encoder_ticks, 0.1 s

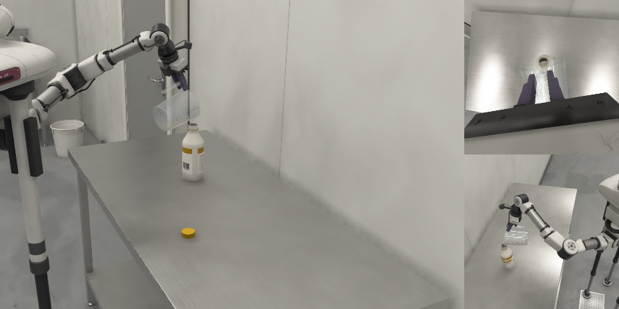R joints -3 105 66 78 -79 -99 133, 766 -366 390, 40 -20 -89, -44 -90 1, 22. Torso joints 687. Camera -1137 -1161 899, 89 28 -35, 31 -95 3
2011,3239,2794,2931,1150,921,3558,22,687

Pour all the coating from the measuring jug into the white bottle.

1965,3223,2785,3039,1185,951,3503,0,688
